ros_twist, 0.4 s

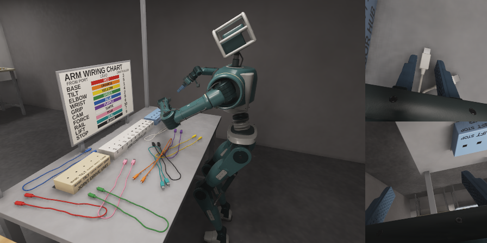R 462 -345 206, 64 0 -77, 0 100 0, 110. L 439 -98 38, -10 -63 -77, -99 15 1, 30. Base. Camera -38 1204 598, 27 -88 -39, -95 -31 3

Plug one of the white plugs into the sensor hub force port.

right_twist: {linear: {x: 0.000, y: 0.000, z: 0.000}, angular: {x: 0.00, y: 0.00, z: 0.00}}
right_gripper: {position: 0.110}
left_twist: {linear: {x: -0.002, y: -0.016, z: -0.044}, angular: {x: 0.00, y: 0.01, z: -0.01}}
left_gripper: {position: 0.030}
cmd_vel: {linear: {x: 0.000, y: 0.000}, angular: {z: 0.000}}
